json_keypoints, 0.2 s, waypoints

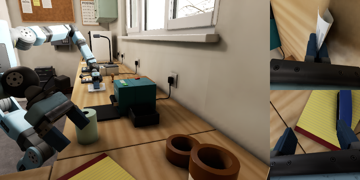R 856 -73 927, 66 21 -72, 30 -96 0, 85. L 387 534 810, 50 -50 -71, -50 50 -71, 2. Camera 1165 -309 1153, -46 83 -31, 88 48 -1
{"right": {"points": [776.6, -97.9, 1013.5, 841.0, -23.3, 927.3, 871.9, -123.1, 927.4]}, "left": {"points": [326.6, 593.8, 894.4, 381.3, 539.2, 801.9, 392.1, 528.3, 817.4]}}

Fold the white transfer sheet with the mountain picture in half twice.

{"right": {"points": [776.6, -97.7, 1013.6, 840.9, -23.1, 927.4, 871.9, -122.9, 927.5]}, "left": {"points": [326.7, 593.8, 900.4, 371.4, 549.2, 793.8, 402.1, 518.2, 837.5]}}
